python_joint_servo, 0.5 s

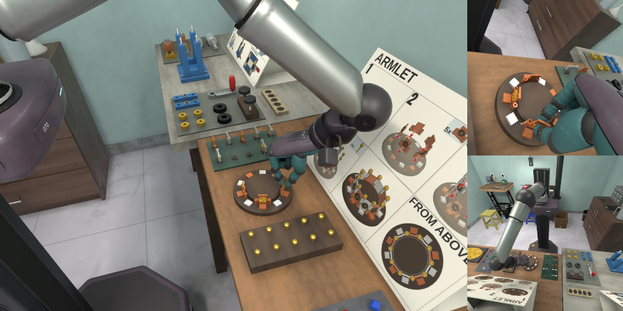R joints 1 81 -22 54 -140 -89 13, 547 -44 48, -5 4 -100, -75 66 6, 0, tips 15 38 124, 16 52 126, 6 45 62, -11 42 56, -22 42 51. Torso joints 808. Base. Camera 357 -486 525, 15 75 -64, 97 -24 -7
arm.servo_j([0.013, 1.406, -0.390, 0.946, -2.440, -1.553, 0.227])
arm.gripper.move(0.000)
arm.move_thumb(0.015, 0.038, 0.124)
arm.move_index(0.016, 0.052, 0.126)
arm.move_middle(0.006, 0.045, 0.062)
arm.move_ring(-0.011, 0.042, 0.056)
arm.move_little(-0.022, 0.042, 0.051)
torso.move(0.808)
base.move(0.000, 0.000, 0.000)

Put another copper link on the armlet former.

arm.servo_j([0.023, 1.407, -0.361, 0.968, -2.450, -1.513, 0.232])
arm.move_thumb(0.016, 0.049, 0.120)
arm.move_index(0.018, 0.040, 0.121)
arm.move_middle(0.007, 0.045, 0.062)
arm.move_little(-0.021, 0.041, 0.051)
